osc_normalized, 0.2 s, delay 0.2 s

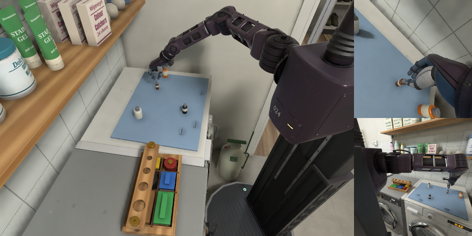R 376 -615 936, 0 0 -100, 92 -38 0, 9, tips 12 29 105, 20 50 105, 5 50 105, -8 34 56, -17 33 50. Base. Camera 520 323 1603, -18 -67 -72, -96 27 -1

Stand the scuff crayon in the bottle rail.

[0.006, 0.010, -0.001, 0.000, 0.000, 0.000, 0.78, 0.000, 0.000, 0.000, 0.000, 0.000, 0.000, 0.000, 0.000, 0.000, 0.000, 0.000, 0.000, 0.000, 0.000, 0.000, 0.000, 0.000, 0.000]
